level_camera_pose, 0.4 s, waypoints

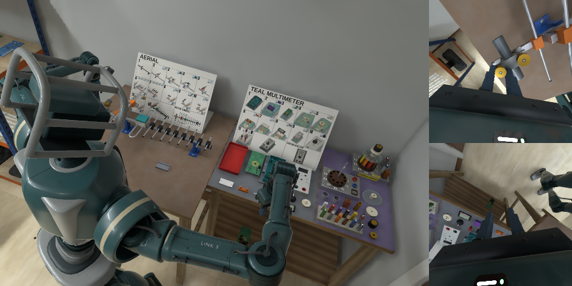R 280 874 561, 0 100 0, -91 0 -41, 32. L -454 924 1143, 0 100 0, 44 0 -90, 23. Base. Camera 1056, 8 71 70, 99 -11 0
R570718390500600500409500459032 L386731536500600500544500410023 B500500500

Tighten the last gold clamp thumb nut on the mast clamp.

L387731536500600500457500410017
